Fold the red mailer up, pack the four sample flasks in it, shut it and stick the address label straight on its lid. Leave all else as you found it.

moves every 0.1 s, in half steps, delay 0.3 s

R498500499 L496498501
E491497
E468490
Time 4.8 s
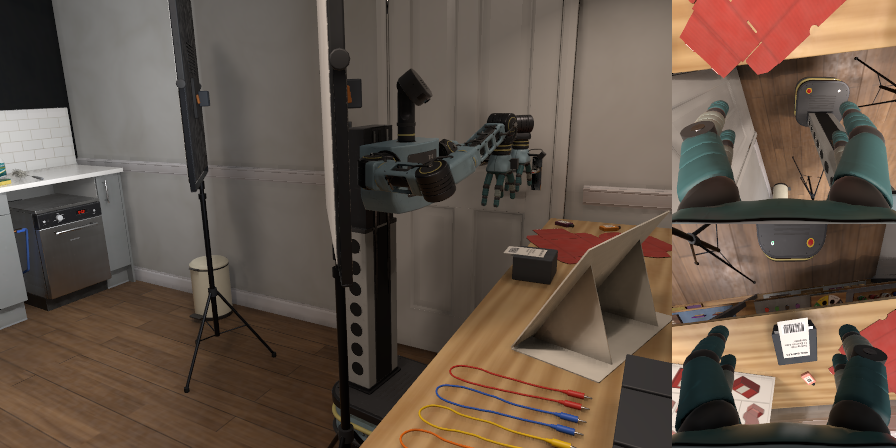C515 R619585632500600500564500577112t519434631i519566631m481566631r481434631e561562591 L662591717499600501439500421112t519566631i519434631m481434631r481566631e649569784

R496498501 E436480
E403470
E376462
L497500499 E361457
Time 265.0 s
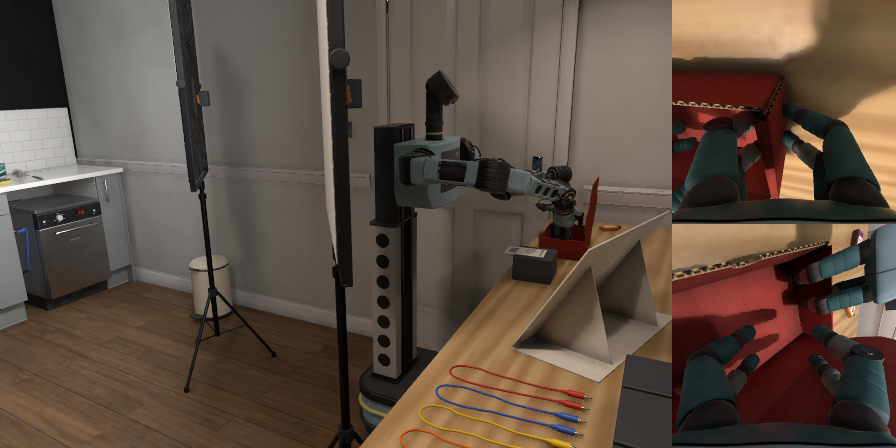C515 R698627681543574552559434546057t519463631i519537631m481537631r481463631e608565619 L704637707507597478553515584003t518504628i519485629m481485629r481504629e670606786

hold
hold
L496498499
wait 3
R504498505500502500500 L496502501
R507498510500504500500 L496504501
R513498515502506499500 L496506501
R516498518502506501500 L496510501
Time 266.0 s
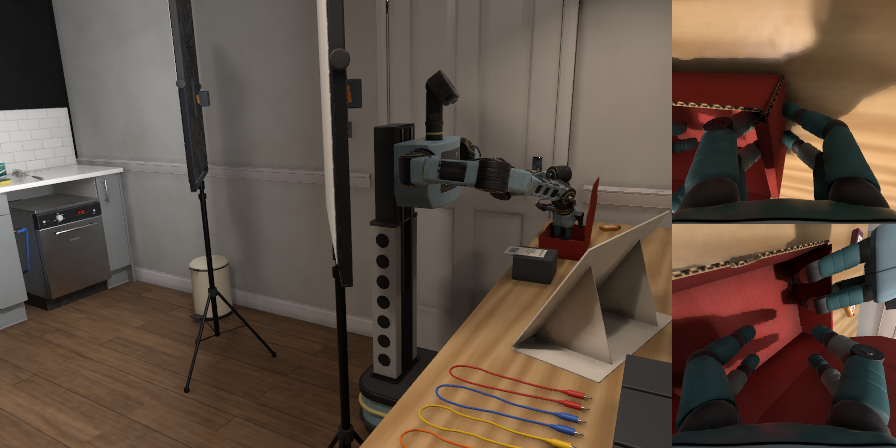C515 R698627681543574552559434546057t519463631i519537631m481537631r481463631e608565619 L704637707507597478553515584003t518504628i519485629m481485629r481504629e670606786

R518500519502506501500 L496512501500502500500
R520500523501506502500
R523500527501506502500 L498514499t500482489i500529483m500532479r500467473
R524500530
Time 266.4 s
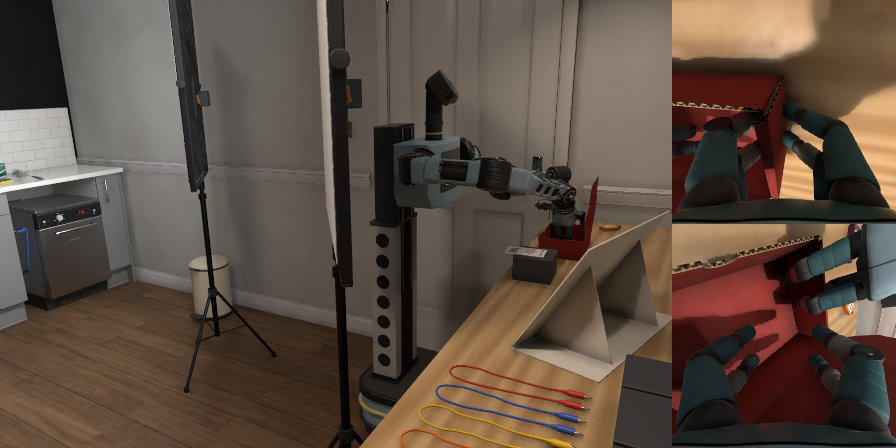C515 R701627683544574551561434544057t519463631i519537631m481537631r481463631e610565621 L704637707508597477553515584003t518504628i519485629m481485629r481504629e670606787

R523500533
R523500533
R516502526
R512506517
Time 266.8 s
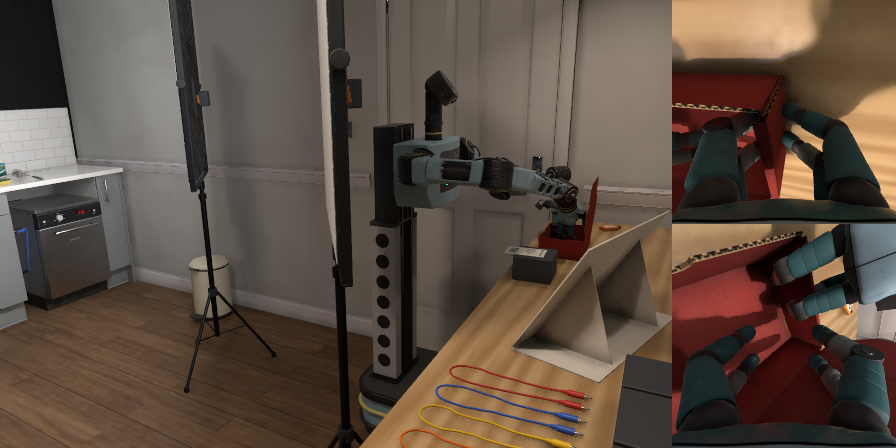C515 R705627688545574550563434542057t519463631i519537631m481537631r481463631e613566626 L704637707508597477553515583003t518503628i519484629m481485629r481503629e670606787

R505512509 L496512499
R503516503
hold
hold
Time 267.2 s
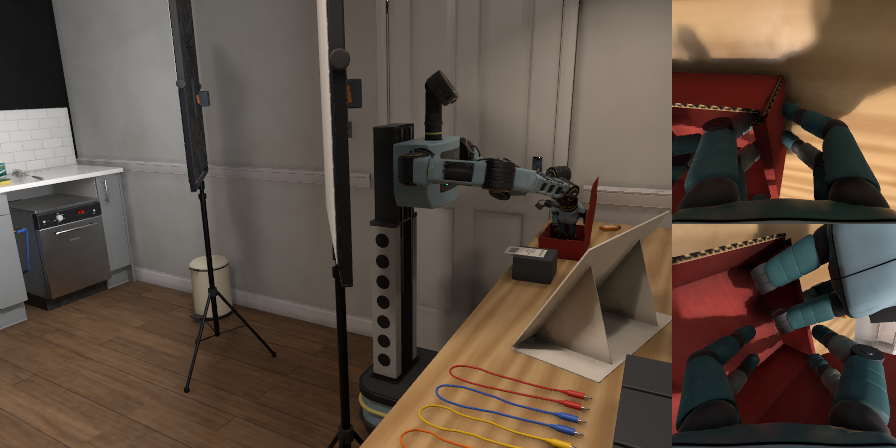C515 R708628692545574550563434541057t519463631i519537631m481537631r481463631e616568631 L704637707508597477553516583003t518503628i519484629m481485629r481503629e670606786

R498502499
Lt500483490i500530483r500467474
hold
hold
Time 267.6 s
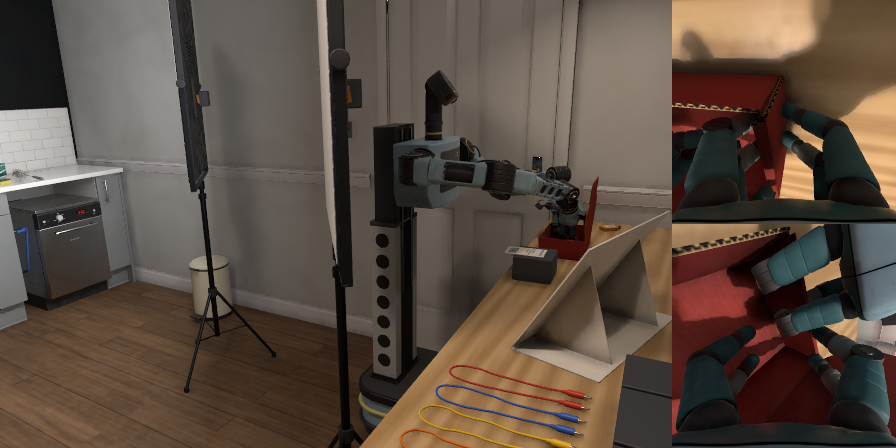C515 R708630693545574550563434541057t519463631i519537631m481537631r481463631e617569632 L704637707508597477553516583003t518503628i519484629m481485629r481503629e670606787

R500500500
R501504502
R501510504
R501514502
R498518501
R498520499
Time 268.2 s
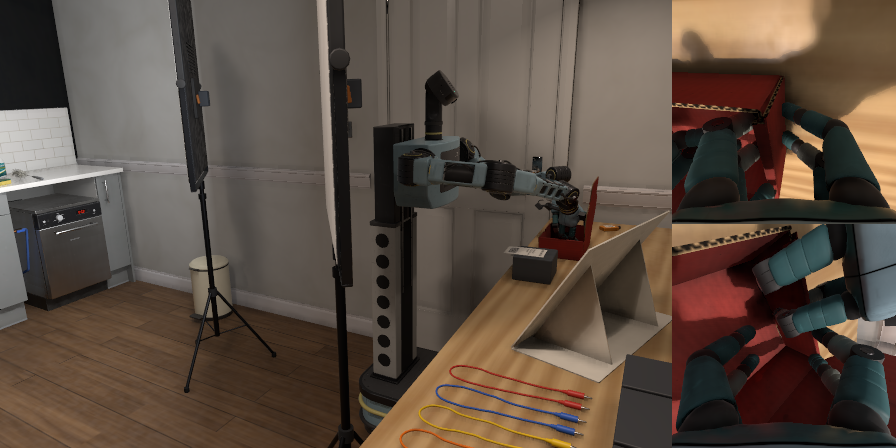C515 R708630693545574550563434541058t519463631i519537631m481537631r481463631e617569632 L704637707508597477553516583003t518503628i519484629m481485629r481503629e670606787

R499518498m500498500
R499518498i500496501m500496500
R499518498i500494501m500494500
R499518498i500492501
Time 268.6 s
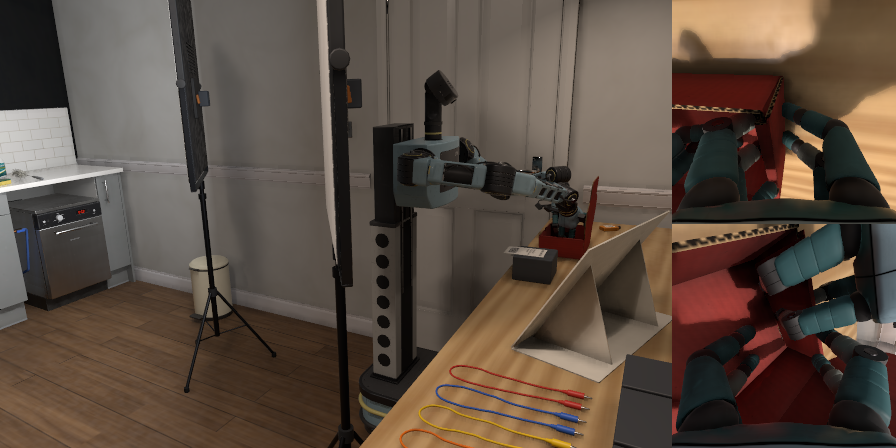C515 R708632693546573551562433541062t519463631i519541631m481541631r481463631e617571632 L704638707508597477553515583003t518503628i519484629m481485629r481503629e670606787

R499520498i500490501m500491501
R499520498i500489500m500490501
R499522498i500487500m500488501
Ri500485500m500486500 Lt501484491i500530482m500533479r500468474
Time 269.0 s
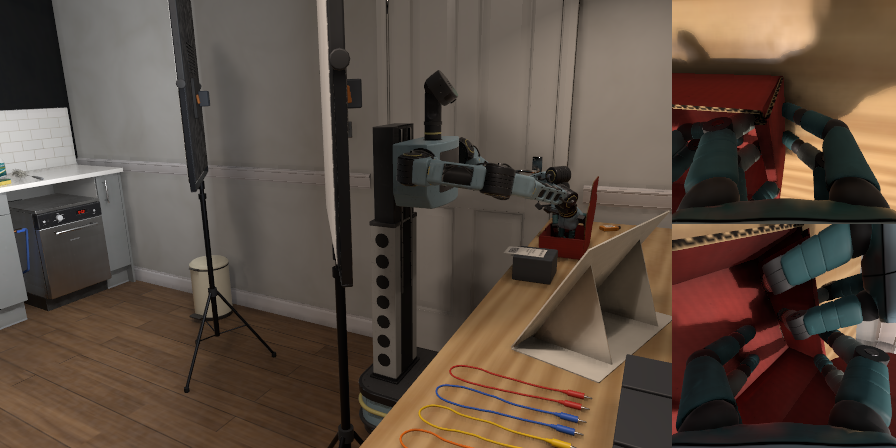C515 R708632693547572551561432540065t519463631i519544631m481543631r481463631e616572631 L704638707508597477553515583003t518503628i519484629m481485629r481503629e670606786

R499522498i500483500m500485500
Ri500482500m500483500
Ri500480500m500482500
R502524499i500479499m500481499
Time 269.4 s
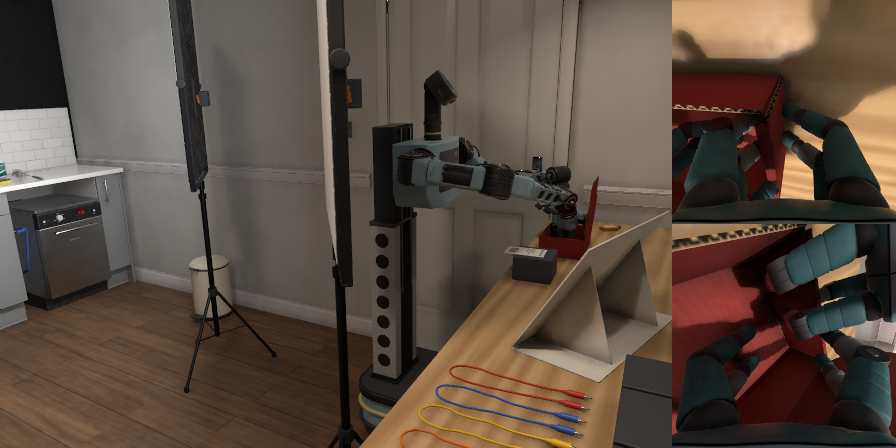C515 R708633692547572552561431540065t519463631i519545631m481544631r481463631e616572631 L704638707508597477553515583003t518503628i519484629m481485629r481503629e670606786

Ri500478499m500479499
Ri500477499m500478499
Ri500476498m500477499
Ri500475498m500477499
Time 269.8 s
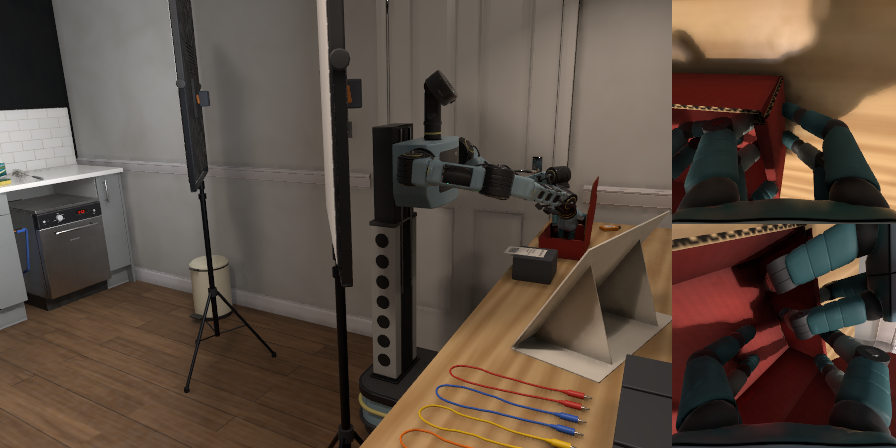C515 R708633692547571552560431540065t519463631i519544631m481544631r481463631e616572631 L704638707508597477553515583003t519503628i519484629m481485629r481503629e670606786

R499524498i500474498m500476498
Ri500474498m500475498
Ri500474497
Ri500473497m500475497 L502502499500500500500
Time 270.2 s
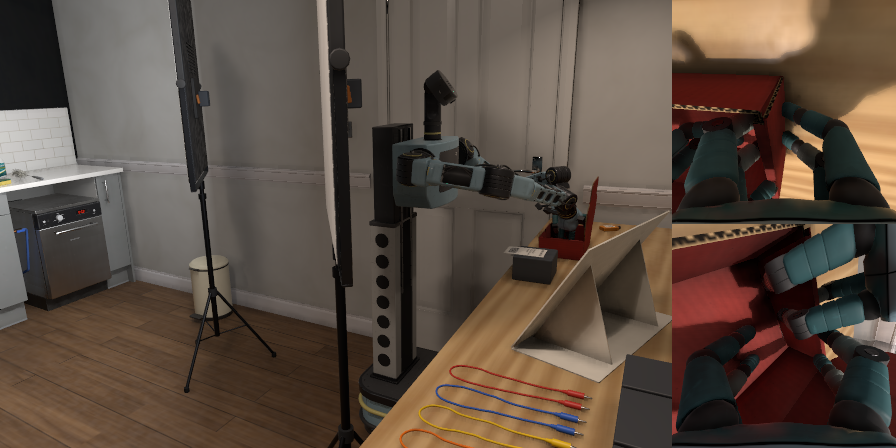C515 R708633692548571552560430540063t519463631i519542631m481542631r481463631e616573631 L704638707508597477553515583003t519503628i519484629m481484629r481503629e670606786

Ri500473497m500474497
Ri500473497
Ri500472497m500473496
Ri500472496m500473496
Ri500472496m500473496
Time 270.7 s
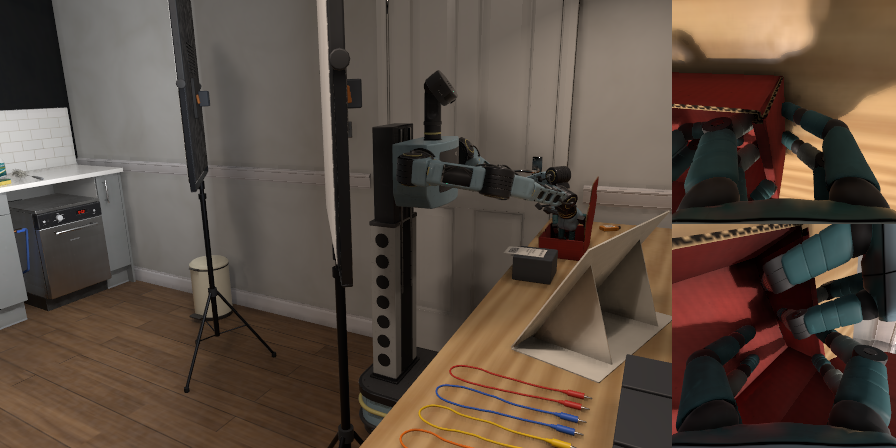C515 R708632692548571552560430539061t519463631i519540631m481540631r481463631e616573630 L704638707508597478553515584003t519503627i519484629m481484629r481503628e670606786

Ri500472496m500473496 Lt500485492i500531481m500534477r500469475
Ri500471496m500472495
R498524499 Lt500490495i500523488m500526486r500476484
R496512495m500472495 L502502499t500497498i500507497m500508497r500493496
R496492493i500469495m500498500 Lt500501500i500499500m500499500r500501500
R492478488492498507500i500468495m500517503 L502502499500500500500t500503500i500497500m500497500r500503500
R486470481489498505500m500521503 L500498500t500507501i500495500m500495500r500507500
